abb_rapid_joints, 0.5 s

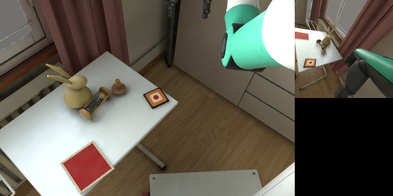R joints 101 32 73 40 -105 -81, 98 -596 908, 3 4 -100, 99 -14 3, 96, tips 21 -1 153, 30 115 155, 6 117 154. Camera 277 177 1525, -3 -56 -83, -100 5 0
MoveAbsJ [100.8,31.9,72.8,39.9,-104.9,-81.2], vmax, fine, tool0;
g_MoveTo 96.2;
Set_thumb [21.4,-0.6,153.3];
Set_index [29.8,115.3,154.5];
Set_middle [5.8,116.7,154.5];

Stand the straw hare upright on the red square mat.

MoveAbsJ [92.6,18.6,90.1,40.4,-95.1,-54.0], vmax, fine, tool0;
g_MoveTo 82.2;
Set_thumb [21.4,4.5,153.2];
Set_index [29.8,111.1,154.2];
Set_middle [5.8,111.7,154.5];
